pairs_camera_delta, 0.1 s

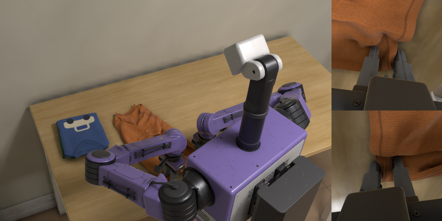R 144 191 1881, -7 68 73, -67 -58 47, 22. L 17 250 1816, -6 68 73, 67 57 -48, 25. Base. Camera 1466, 3 -71 -70

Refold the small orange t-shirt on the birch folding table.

R: position x=-2 y=-1 z=+3 rotation rx=+0.4 ry=-0.1 rz=+0.1 grip=-2 | L: position x=-3 y=+0 z=+3 rotation rx=+0.3 ry=-0.2 rz=+0.3 grip=-2 | base forward=+0 left=+0 turn_left=+0.0
